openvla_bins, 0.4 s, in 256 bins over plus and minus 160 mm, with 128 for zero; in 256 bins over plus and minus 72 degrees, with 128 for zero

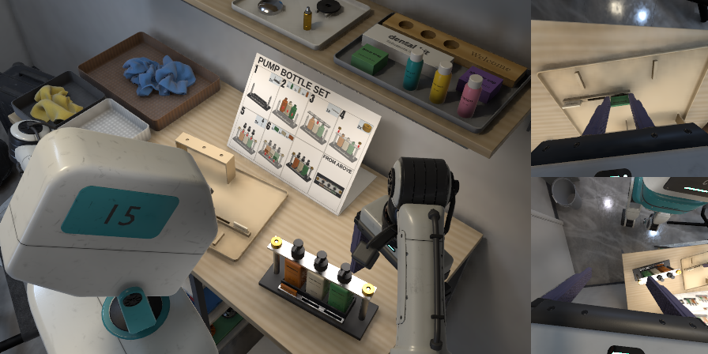R 184 181 851, 1 67 74, -54 -62 57, 128. L -171 78 1518, 19 41 89, -85 -39 36, 43. Base. Camera 1226, -1 -67 -74

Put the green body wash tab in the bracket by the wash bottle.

128 128 128 128 128 128 255 167 118 63 131 129 128 67 128 128 128
